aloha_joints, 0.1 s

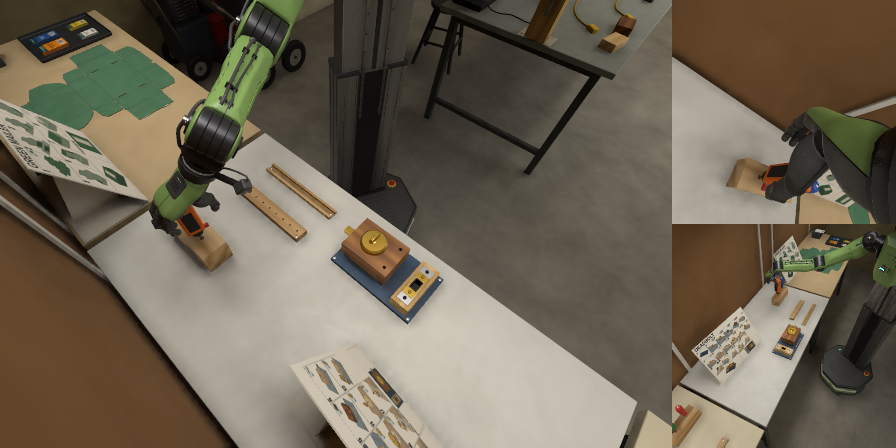R joints 35 42 53 -85 45, 479 -621 240, -28 1 -96, 26 -96 -8, 70, tips 14 4 125, 21 89 126, 4 89 125, -12 89 122. Torso joints 936. Base. Camera 928 -480 806, -51 18 -84, 32 95 1
[0.607, 0.734, 0.932, -1.479, 0.790, 0.73, 0.014, 0.004, 0.125, 0.021, 0.089, 0.126, 0.004, 0.089, 0.125, -0.012, 0.089, 0.122, 0.936, 0.000, 0.000, 0.000]

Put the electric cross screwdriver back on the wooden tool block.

[0.649, 0.697, 0.962, -1.629, 0.768, 0.73, 0.015, 0.004, 0.124, 0.021, 0.089, 0.126, 0.004, 0.089, 0.125, -0.012, 0.090, 0.122, 0.936, 0.000, 0.000, -0.001]
